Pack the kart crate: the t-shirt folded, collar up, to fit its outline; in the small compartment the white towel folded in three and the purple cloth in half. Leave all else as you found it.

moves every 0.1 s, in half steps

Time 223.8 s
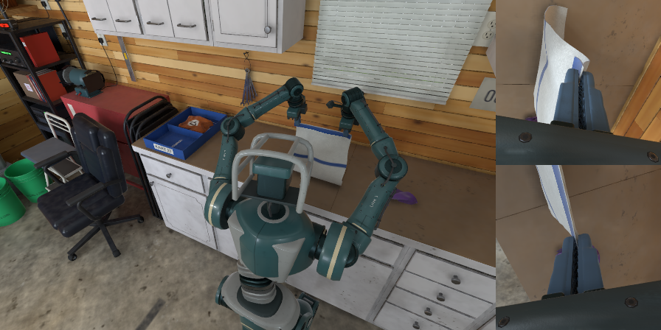C538 R602660502516594530544466583003e612643421 L553661529516594529544467583003e479642493

R500500498
R500498498 L498498500
R502490500e500488498 L498490500e500486498
R502476500e500474500 L500476500e500472498
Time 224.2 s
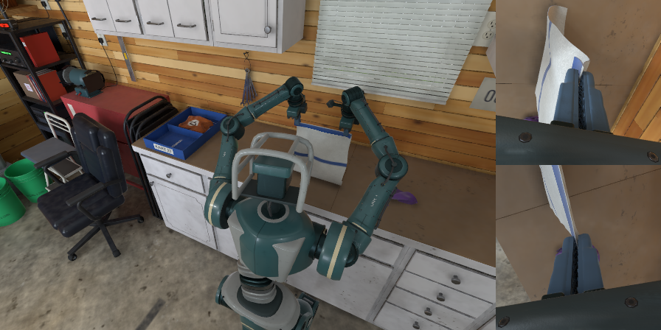C538 R602659502516594530544466583003e612642421 L553659529516594529544467583003e479641493

R500462498e500462500 L500462500e500460498
R500452498e496456502 L498452500e504456498
R500450500e494456503 L498450500e506454495
R500456500e496458502 L500456500e504458498
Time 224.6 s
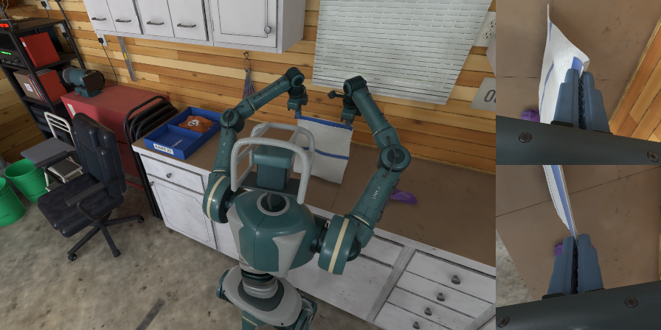C538 R602648501516594530544466583003e611633421 L553649528516594529544467583003e479632492

R502460500e500460500 L500460500e502460500
R502460500e500460500 L500460502e500460500
R500460500e500460500 L498460500e500460500
R500462500e500460500 L498460500e500460500
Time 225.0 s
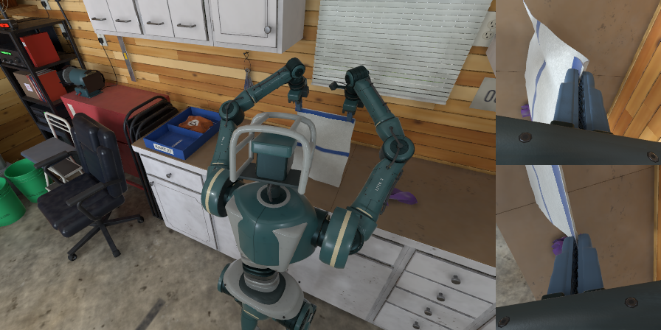C538 R602639501516594530544466583003e611624421 L553640528516594529544467583003e480623492

R500462500e500460500 L498462500e500460500
R502462500e500460500 L500462502e500460500
R502462500e502462500 L500462500e500460500
R500462500e502460500 L498462500e500460500
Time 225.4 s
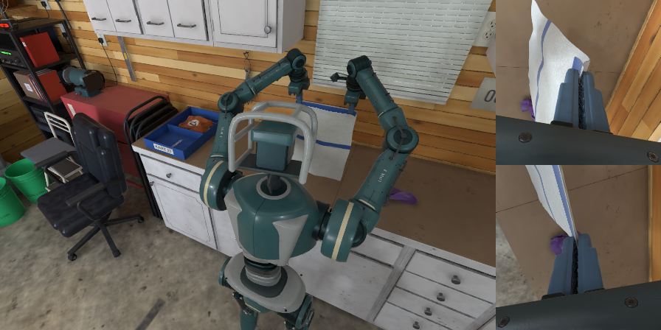C538 R602631501516594530544466583003e611616421 L553631528516594529544467583003e480615492

R500464500e502462500 L498464500e498462502
R500472500e508464499 L498472502e496464504
R502486500e508480497 L500486502e496478504
R502498500
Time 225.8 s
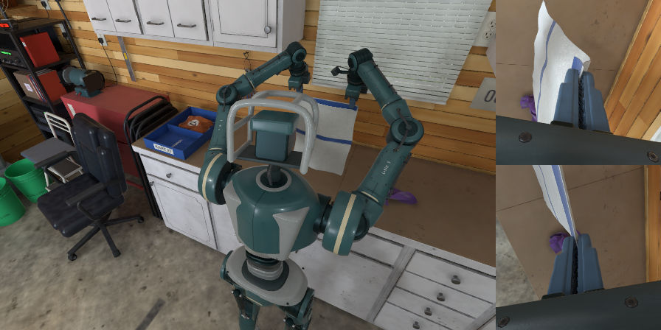C538 R602626501516594530544466583003e612609421 L553627529516594529544467583003e479608493

hold
hold
hold
hold
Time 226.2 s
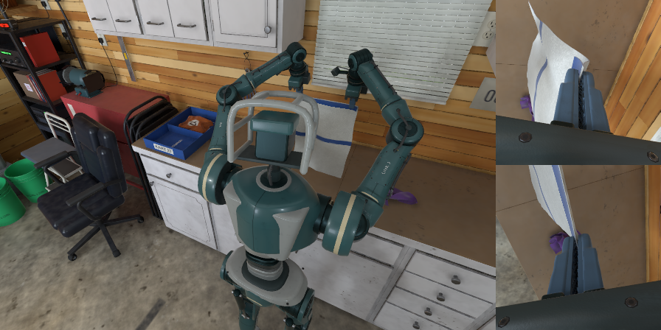C538 R602627502516594530544466583003e612609421 L553627529516594529544467583003e479608493

hold
hold
hold
hold
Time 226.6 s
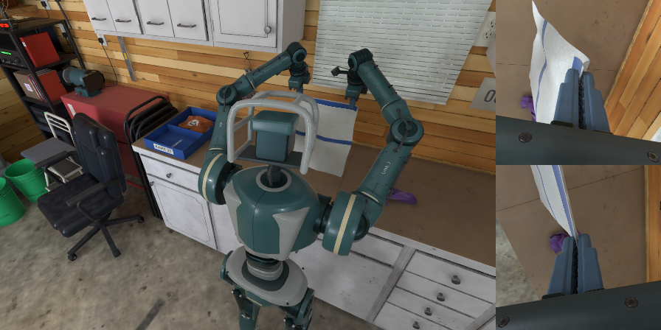C538 R602626502516594530544466583003e612609421 L553627529516594529544467583003e479608493

hold
hold
hold
hold
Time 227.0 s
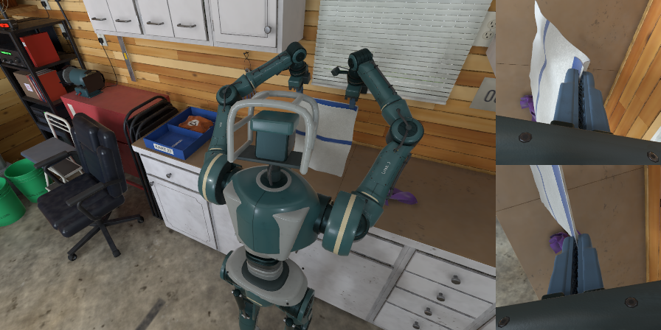C538 R602626502516594530544466583003e612609421 L553627529516594529544467583003e479608493

hold
hold
hold
hold
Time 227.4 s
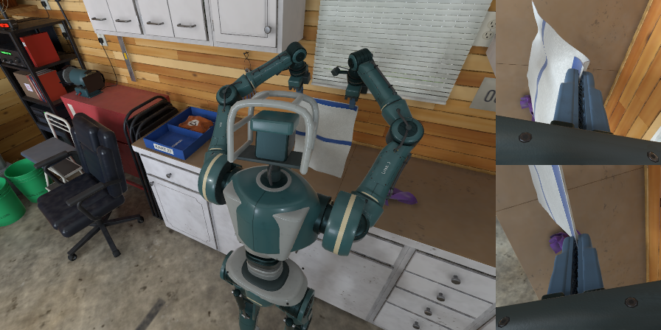C538 R602626502516594530544466583003e612609421 L553627529516594529544467583003e479608493

B500501500
B500502500
L498500500 B500504500
B500505500
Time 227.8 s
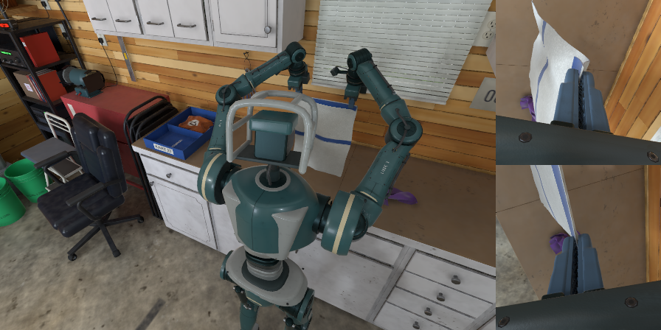C538 R601626502516594530544466583003e611609421 L552627529516594529544467583003e478608493

B500507500
B500509500
B500510500
B500512500
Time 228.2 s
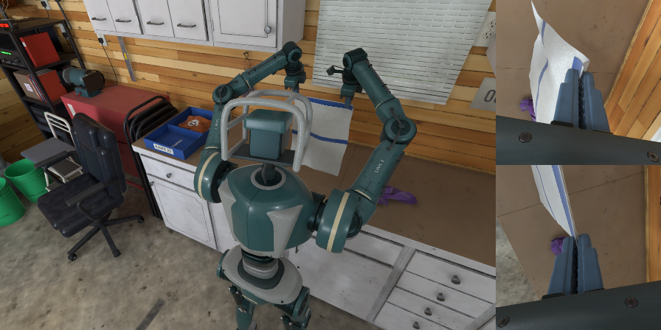C538 R597626504516594530544466583003e608609423 L549627531516594529544467583003e475608495

B500513500
B500515500
B500516500
B500517500
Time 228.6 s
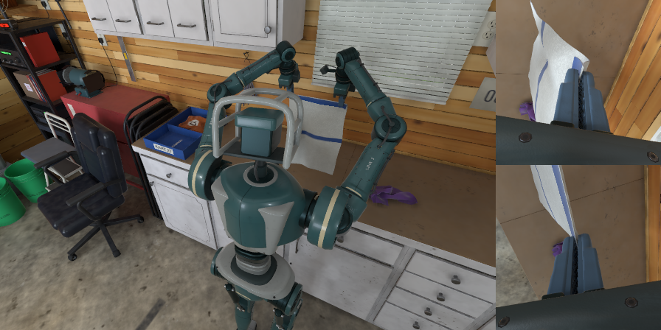C538 R592626507516594530544466583003e602609426 L543627534516594529544467583003e469608498

B499519500
B499521499
B500522499
B500523500
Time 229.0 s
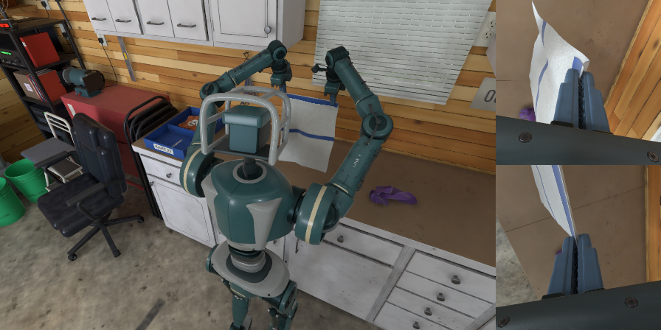C538 R584626511516594530544466583003e595609430 L535627538516594529544467583003e462608502

B500524500
B500526500
B500527500
B500528500
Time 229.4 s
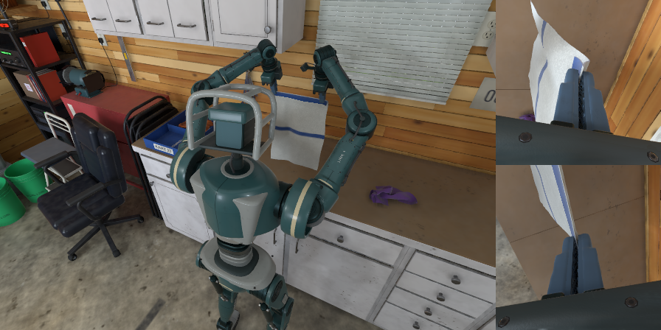C538 R574626517516594530544466583003e585609436 L525627544516594529544467583003e452608508

B500530500
B499531500
B499531499
B500532499
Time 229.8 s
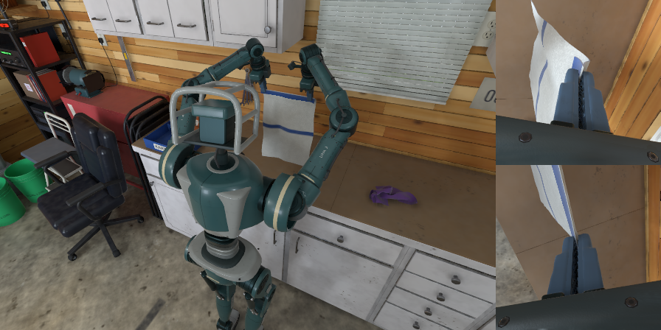C538 R562626523516594530544466583003e573609442 L513627550516594529544467583003e441608514

B500534500
B500535500
B500535500
B500536500
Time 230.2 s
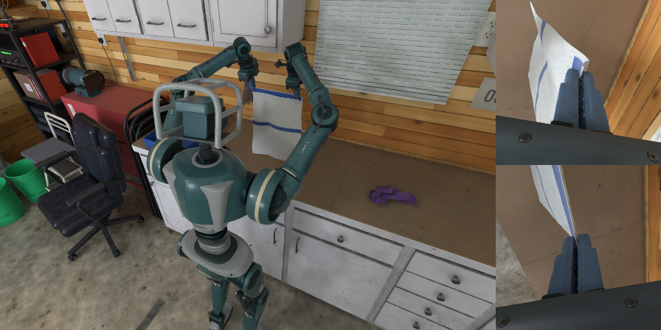C538 R549626531516594530544466583003e560609449 L500627558516594529544467583003e428608522

B499537500
B499538499
B500538499
B500539500
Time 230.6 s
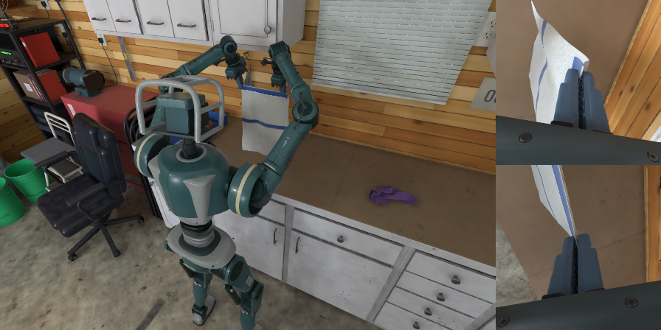C538 R535626538516594530544466583003e546609457 L486627566516594529545467583003e413608529

B500539500
B499540500
B499540500
B500541500
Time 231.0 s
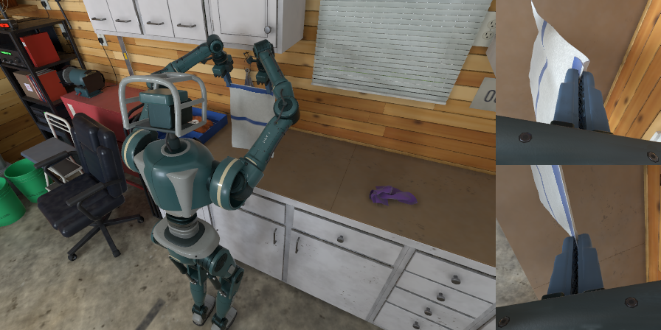C538 R519626547516594530544466583003e531609465 L471627574516594529545467583003e398608538

B500541499
B500541499
B500541500
B500541500
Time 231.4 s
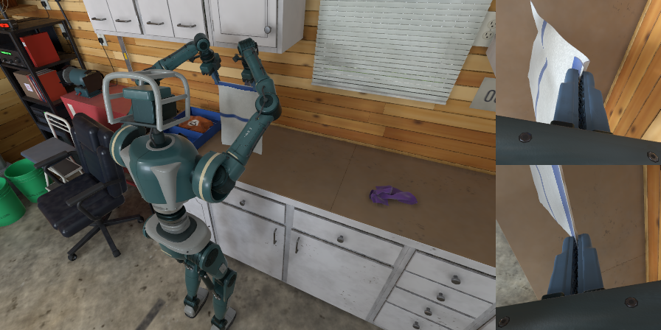C538 R504626556516594530544466583003e515609474 L455627583516594529545467583003e383608547

B499541500
B499541500
B500541500
B500541499
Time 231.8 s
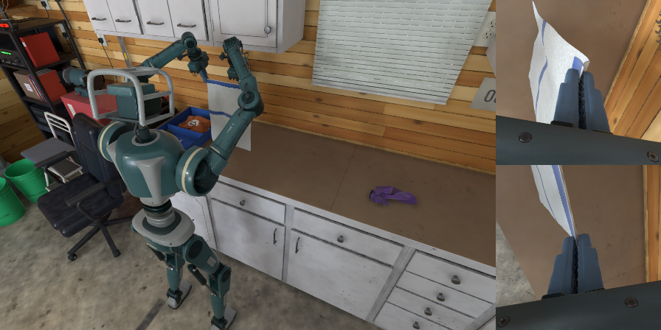C538 R488626564516594530545466583003e500609483 L440627591516594529545467583003e367608555

B500541499
B499541500
B499540500
B500539500
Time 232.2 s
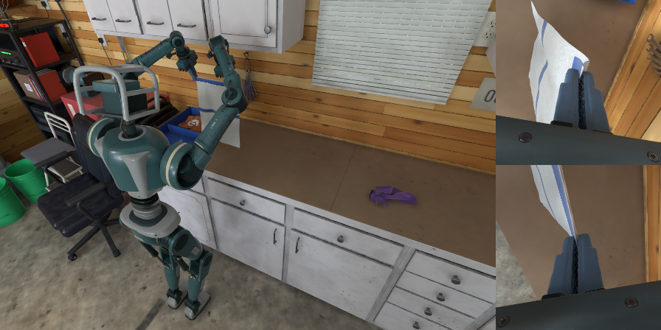C538 R473626573516594530545466583003e484609491 L424627600516594529545467583003e352608564

B500539499
B500539499
B500538500
B500537500
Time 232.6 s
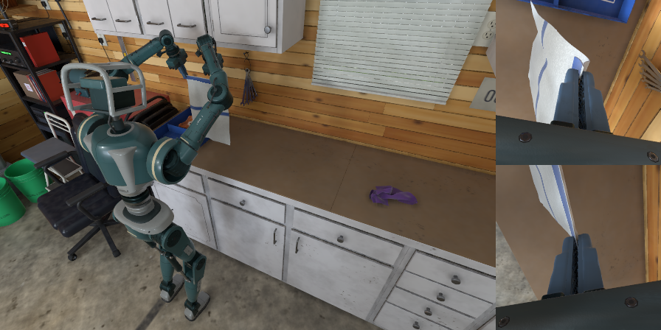C538 R458626581516594530545466583003e470609499 L410627608516594529545467583003e337608572

B499537500
B499536500
B500535500
B500534499
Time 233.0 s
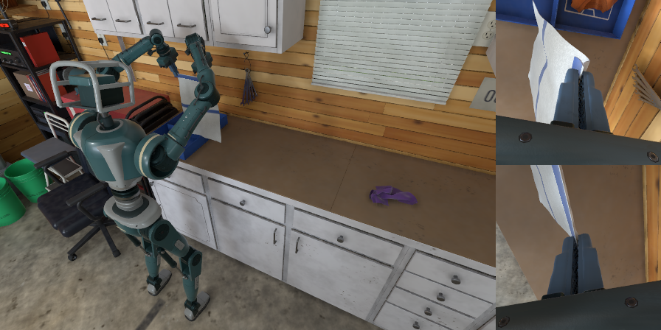C538 R445626588516594530545466583003e456609507 L396627616516594529545467583003e324608580

B500534499
B499533500
B499531500
B500530500
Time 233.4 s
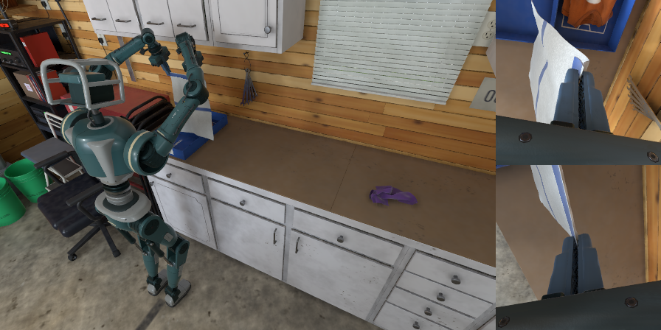C538 R433626595516594530545466583003e443609514 L384627623516594529545467583003e311608587

B500529500
B500528500
B500527500
B500526500
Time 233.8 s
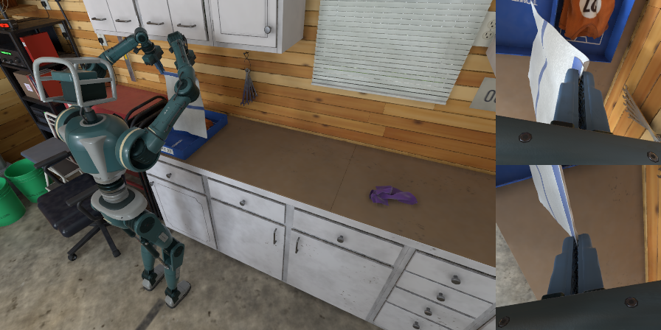C538 R422626601516594530545466583003e433609520 L374627629516594529545467583003e301608593

B500524500
B500523499
B500522499
B499520500
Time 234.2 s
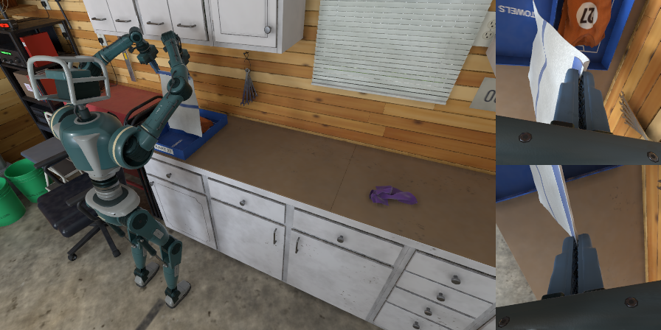C538 R414626606516594530545466582003e424609525 L366627633516594529545467583003e292608598

B499519500
B500517500
B500516500
B500514500
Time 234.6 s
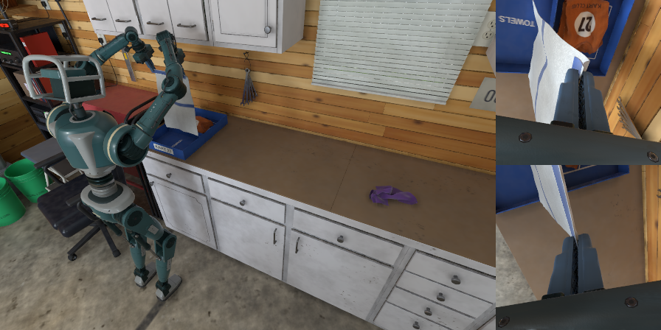C538 R408626609516594530545466583003e417609528 L359627637516594529545467583003e285608602

B500513500
B500512500
B500510500
B500508500
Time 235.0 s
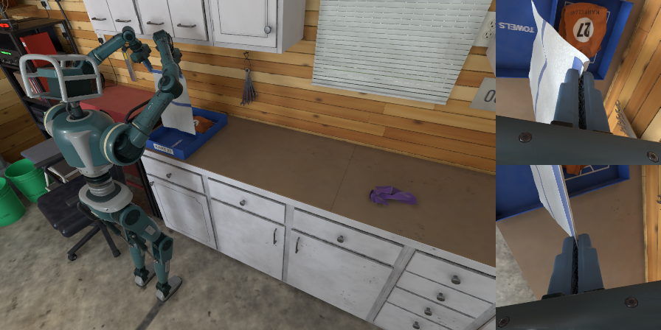C538 R403626612516594530545466582003e413609531 L355627639516594529545467583003e281608604

B500506500
B500505500
B500504500
hold
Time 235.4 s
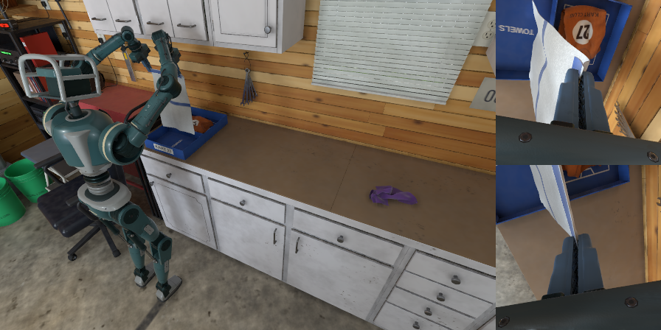C538 R402626613516594530545466582003e411609532 L353627640516594529545467583003e279608605

hold
hold
hold
hold
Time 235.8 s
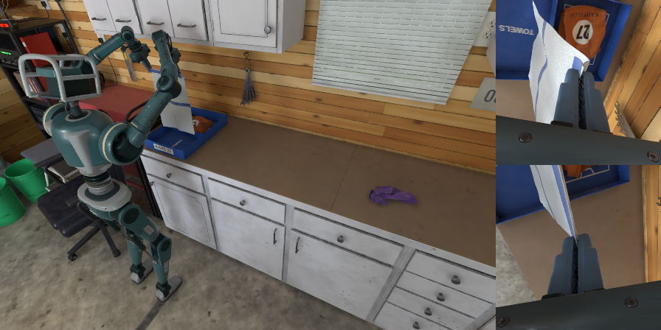C538 R402626613516594530545466582003e411609532 L353627640516594529545467583003e279608606

hold
R500500500 L500500500
hold
hold
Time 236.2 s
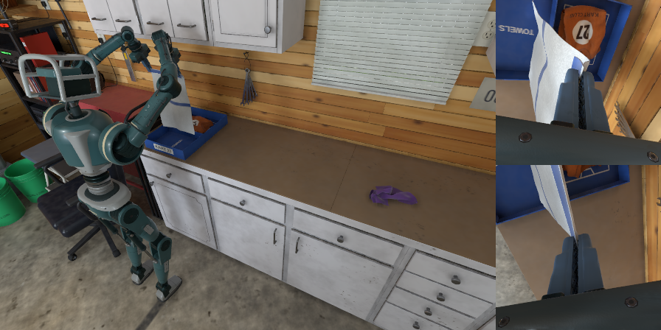C538 R402626613516594530545466582003e411609532 L353627640516594529545467583003e279608606

hold
hold
hold
hold
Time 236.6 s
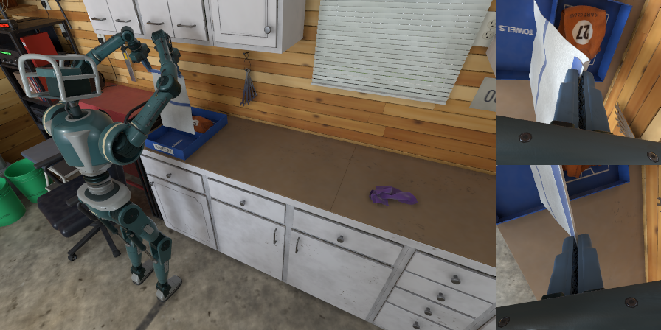C538 R402626613516594530545466582003e411609532 L353627640516594529545467583003e279608606

hold
hold
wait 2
R501516508 L501516506
R502532516 L501532514
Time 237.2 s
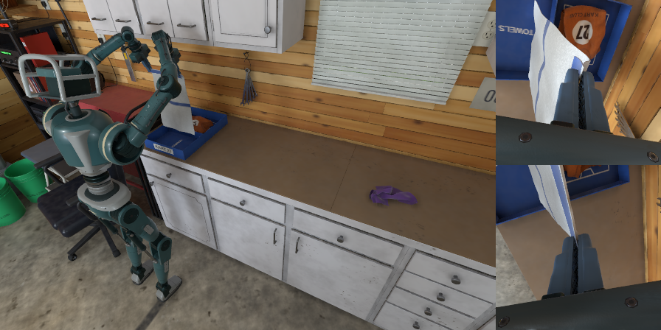C538 R402628613516594530545466582003e411609532 L353628641516594529545466583003e278609606

R504540522 L502538518
R504538522 L502538518
R502538518 L500536516502498500500
R502538518500498500500 L500536516
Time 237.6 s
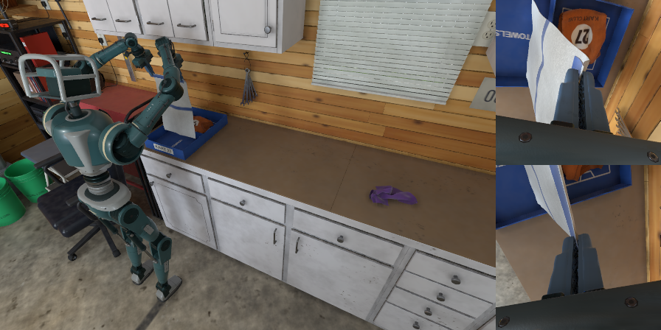C538 R402636618516594530545466583003e412614535 L354636644516594530545466583003e277613609

R502538520 L502536516
R502536520 L501538514
R501532510 L501532508
R500526502 L500526502
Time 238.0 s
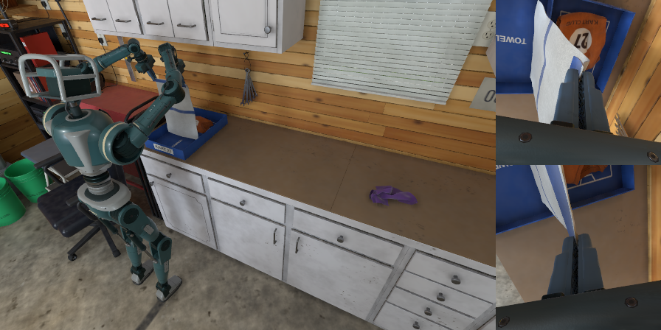C538 R403644621516594530544466583003e413618537 L354644647516594530545466583003e276617611

R500522498 L500520498e492502503
R500522496 L498522496
R493520487e516502482 L493520487
R485518475 L485520475
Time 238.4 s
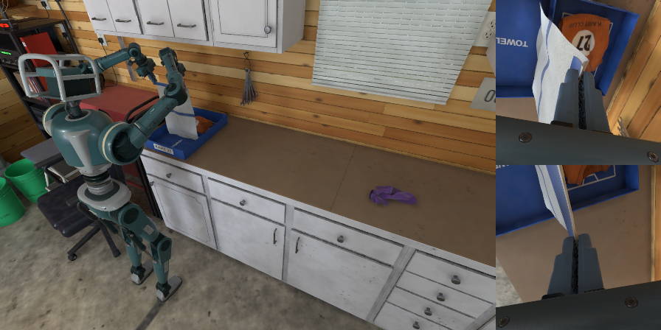C538 R402649620516594530544466583003e415619535 L353649646516594530545466583003e273618612

R483516468 L483516468
R485518467 L483518468
R487524471 L485524469
R485530473 L485530473
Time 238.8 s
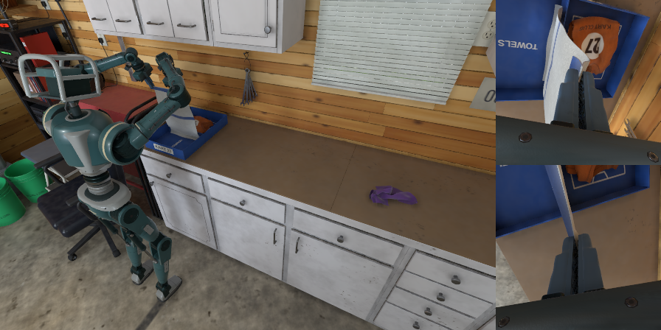C538 R399653613516594530544466583003e420620531 L350653639516594530545465583003e267619613

R485530473498500502500 L485530475498498502500
R487530473 L487530475
R487532475498500500500 L487530473496500500500e482506502
R487532475498500500500 L485532473e480506502
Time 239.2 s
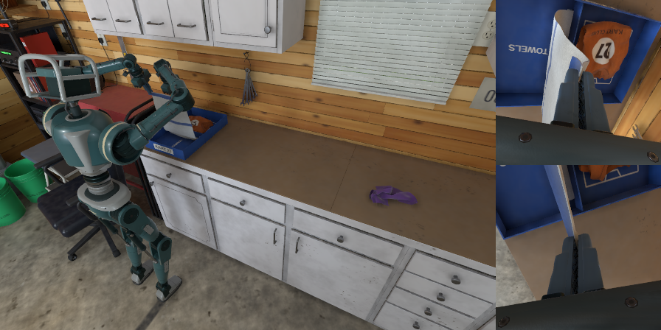C538 R396660608515594530544467583003e424623528 L347660634516594529544467583003e263621614

R485530475 L485532475e482508502
R485530473498500500500 L485532473498500502500
R487532473 L487530473
R487532475498500502500e511504487 L487530475
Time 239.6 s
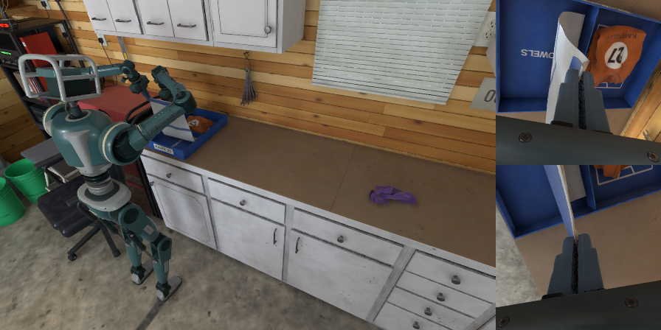C538 R392667602515595529544467583003e427626526 L344667628515595528545468584003e260623614

R487532475 L485532475498500500500
R485528473498500500500 L485532473
R487530473496500500500 L485530473498500502500
R487532475 L487530473
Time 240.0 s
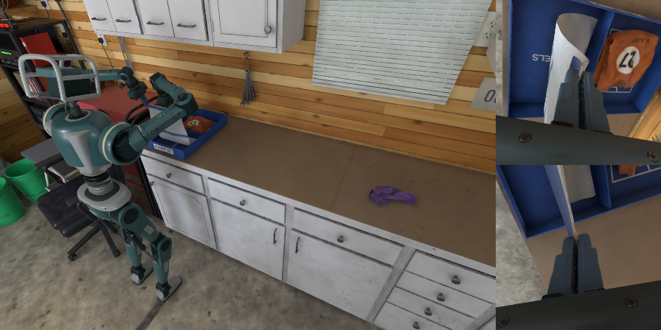C538 R389673596514595527545469584003e429627523 L340673622515595527545469584003e257626615

R487532475 L487532475498500502500
R487532473498500500500 L485532475
R485530473 L485530475498500500500
R488528477498500502500 L487528475
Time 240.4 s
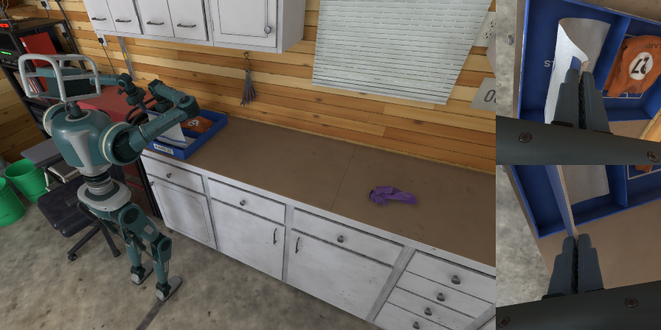C538 R386680591514595526545470584003e430630522 L338680617514595527545470584003e255628615

R492518485 L492518485498500500500
hold
hold
hold
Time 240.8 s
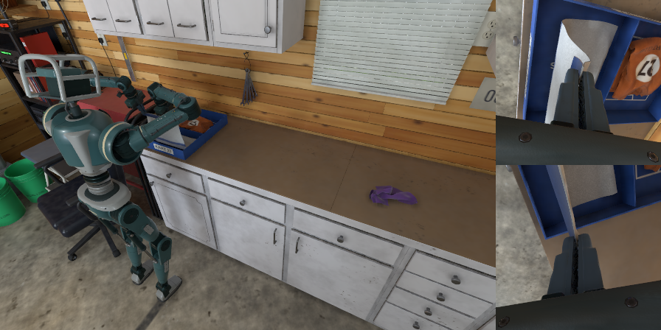C538 R385683589513596526545471584003e431631521 L337682615514596526545471584003e254629616

hold
L500500500
hold
hold
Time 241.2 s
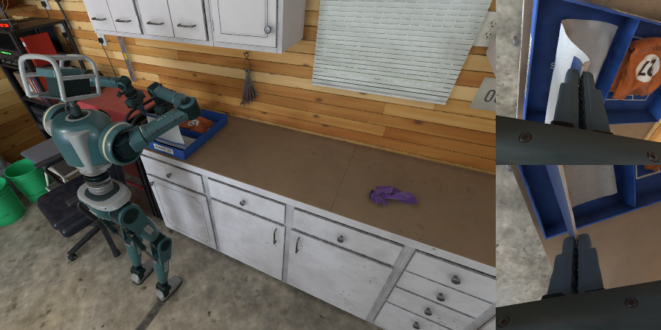C538 R385682589513596526545471584003e431631521 L337682615514596526545471584003e254629616

hold
hold
hold
hold
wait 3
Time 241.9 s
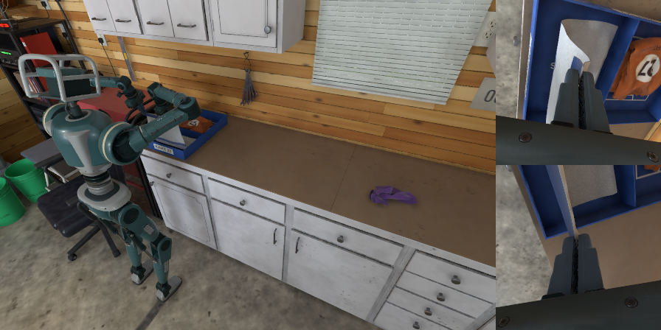C538 R385682589513596526545471584003e431631522 L337682615514596526545471584003e254629616

R505502512 L505502512
R510502521500500498500 L510504523e506496499
R513504527 L511504527
R515504527 L513502527
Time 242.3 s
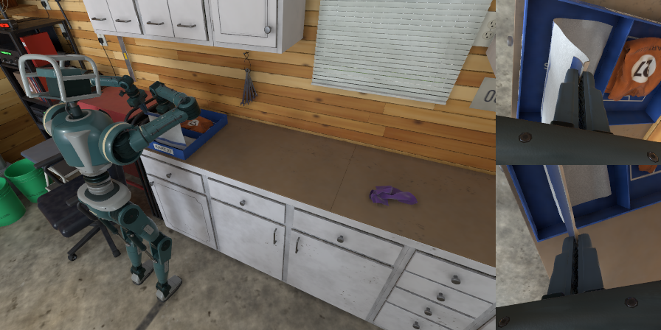C538 R388683593514596526545471585003e430631523 L338683619514596526545471584003e255629616

R515506529 L515508529
R517510532 L517512532
R518514534e493502513 L518512534
R517514532 L516514535
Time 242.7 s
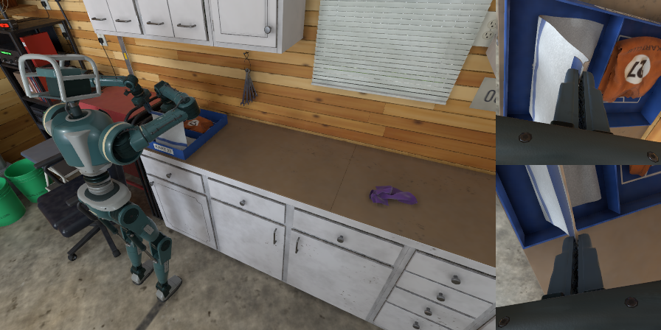C538 R391685600514596525545471585003e429633526 L342685626514596525545471584003e258631617

R515516529 L515518529
R515524525 L513524525
R515528525500500500500 L513526525
R512528523498502500500 L512526523500498500500
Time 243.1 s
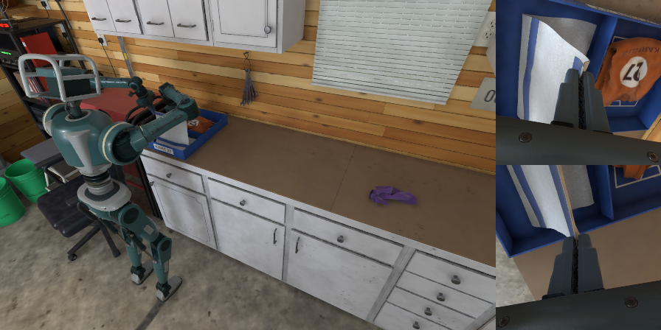C538 R394691606514596525545471585003e428635529 L345691632514596525545471584003e261633618

R512526523 L512526523498498502500
R512526523 L510526523
R512526523500500502500 L510528523
R512528523 L512528523
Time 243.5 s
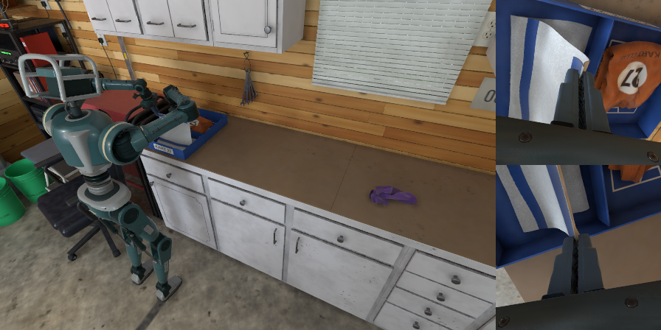C538 R397696611513596524546473585003e426639532 L348697637512596525545472585003e265637618

R512528523498500500500 L513526525498500500500
R512526523 L513526525
R512526523 L512526523
R512526523500500500500 L512528523500500500500
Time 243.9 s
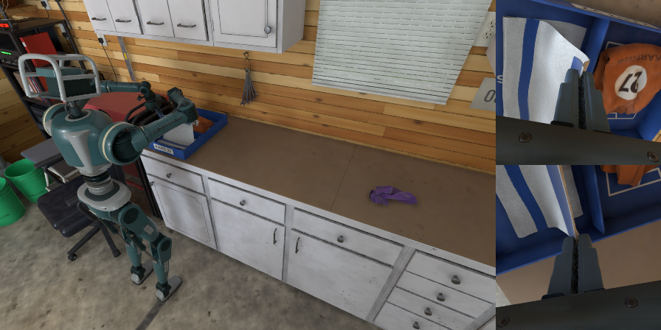C538 R400702616513596523546474585003e424643535 L351702642512596523545474585003e269640619

R512528523 L511526525
R514526523500500500500 L511526525e518508500
R512526523498500500500 L512526523500500500500
R512526523 L512526523498500502500
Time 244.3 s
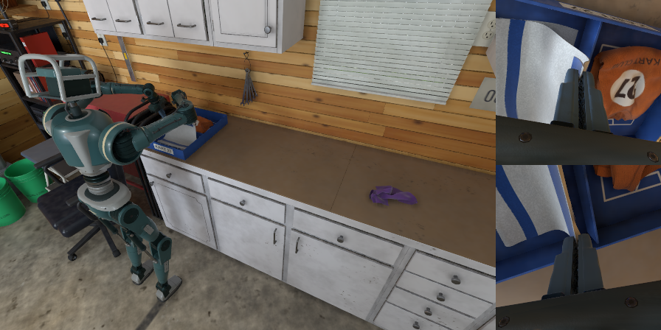C538 R402708621513597522546475585003e422646538 L353708647512597523545474585003e273643619

R512526523 L512528523
R514528523500500502500 L513526525
R514526523e486514516 L512526523
R510524521500500500500e484510516 L510524521500500500500
